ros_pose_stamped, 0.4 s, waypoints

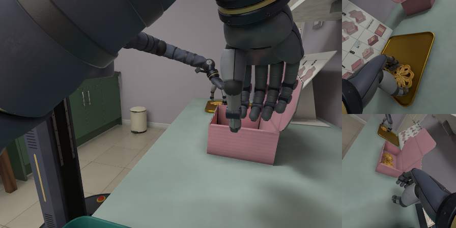R 541 -252 942, 4 8 -100, 43 90 9, 36, tips 15 21 124, 22 72 126, 4 72 125, -12 73 122, -28 75 109. L 535 457 821, 1 0 -100, -74 67 -1, 67, tips 15 -4 124, 21 -86 125, 4 -87 125, -13 -87 122, -27 -82 109. Base. Camera 496 -507 1011, -22 94 -27, 97 24 1
right_pose: {position: {x: 0.5406, y: -0.2516, z: 0.9424}, orientation: {x: 0.219, y: 0.975, z: 0.044, w: 0.009}}
right_gripper: {position: 0.0360}
right_thumb: {thumb_x: 0.0148, thumb_y: 0.0212, thumb_z: 0.1244}
right_index: {index_x: 0.0215, index_y: 0.0724, index_z: 0.1257}
right_middle: {middle_x: 0.0040, middle_y: 0.0720, middle_z: 0.1249}
right_ring: {ring_x: -0.0125, ring_y: 0.0732, ring_z: 0.1217}
right_little: {little_x: -0.0278, little_y: 0.0747, little_z: 0.1093}
left_pose: {position: {x: 0.5349, y: 0.4567, z: 0.8209}, orientation: {x: -0.408, y: 0.913, z: -0.003, w: 0.002}}
left_gripper: {position: 0.0674}
left_thumb: {thumb_x: 0.0151, thumb_y: -0.0040, thumb_z: 0.1239}
left_index: {index_x: 0.0208, index_y: -0.0861, index_z: 0.1251}
left_middle: {middle_x: 0.0038, middle_y: -0.0866, middle_z: 0.1252}
left_ring: {ring_x: -0.0128, ring_y: -0.0873, ring_z: 0.1217}
left_little: {little_x: -0.0273, little_y: -0.0822, little_z: 0.1094}
base: {forward: 0.0000, left: 0.0000, turn_left: 0.000}

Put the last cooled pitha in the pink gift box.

right_pose: {position: {x: 0.5403, y: -0.2518, z: 0.9426}, orientation: {x: 0.219, y: 0.975, z: 0.044, w: 0.009}}
right_gripper: {position: 0.0362}
right_thumb: {thumb_x: 0.0148, thumb_y: 0.0212, thumb_z: 0.1245}
right_index: {index_x: 0.0215, index_y: 0.0725, index_z: 0.1257}
right_middle: {middle_x: 0.0040, middle_y: 0.0715, middle_z: 0.1249}
right_ring: {ring_x: -0.0124, ring_y: 0.0726, ring_z: 0.1217}
right_little: {little_x: -0.0278, little_y: 0.0749, little_z: 0.1093}
left_pose: {position: {x: 0.5363, y: 0.4334, z: 0.8618}, orientation: {x: -0.435, y: 0.900, z: -0.002, w: 0.002}}
left_gripper: {position: 0.0525}
left_thumb: {thumb_x: 0.0151, thumb_y: -0.0111, thumb_z: 0.1240}
left_index: {index_x: 0.0207, index_y: -0.0817, index_z: 0.1251}
left_middle: {middle_x: 0.0038, middle_y: -0.0842, middle_z: 0.1250}
left_ring: {ring_x: -0.0128, ring_y: -0.0875, ring_z: 0.1217}
left_little: {little_x: -0.0275, little_y: -0.0825, little_z: 0.1094}
base: {forward: 0.0002, left: 0.0000, turn_left: 0.000}
